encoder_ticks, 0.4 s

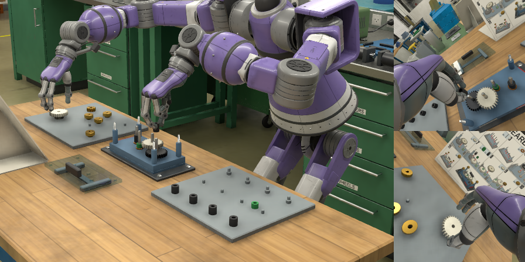R joints 101 76 -78 89 92 -48 -11, 551 -403 62, 2 0 -100, 94 35 1, 67, tips 15 5 125, 24 87 126, 7 88 126, -10 40 66. L joints 107 34 -75 118 47 -94 77, 518 55 121, 4 0 -100, -100 0 -4, 8, tips 15 -34 124, 24 -57 125, 6 -58 125, -10 -43 55. Torso joints 403. Base. Camera 1408 1311 662, -59 -73 -34, -78 63 1
3197,2916,1165,3065,3096,1502,1928,67,15,5,125,24,87,126,7,88,126,-10,40,66,3264,2440,1190,3395,2578,977,2921,8,15,-34,124,24,-57,125,6,-58,125,-10,-43,55,403,0,0,2048

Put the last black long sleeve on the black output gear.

3197,2916,1166,3065,3096,1502,1928,67,15,6,125,24,87,126,7,88,126,-10,40,65,3249,2441,1182,3395,2560,988,2923,0,16,-42,122,23,-52,124,6,-55,124,-10,-42,56,403,0,0,2048
